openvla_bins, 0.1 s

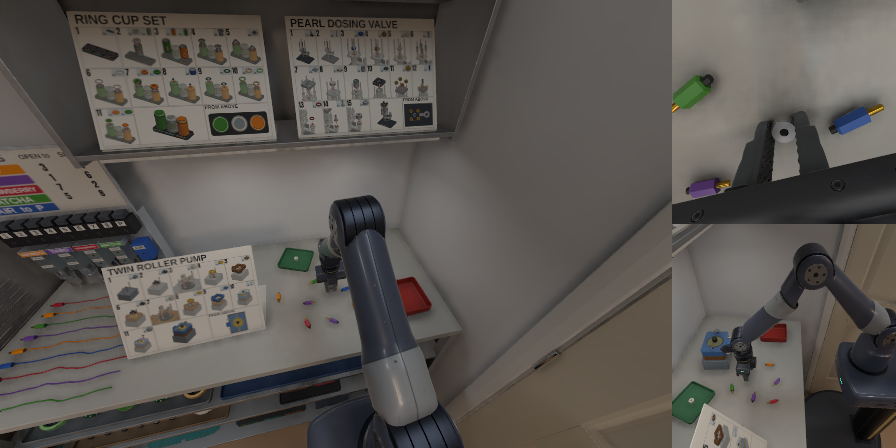R -20 256 898, 1 79 62, 98 -13 16, 21. Base. Camera 774, 0 -78 -62

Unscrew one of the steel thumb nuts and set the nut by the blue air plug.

128 128 128 128 128 128 80 128 128 128
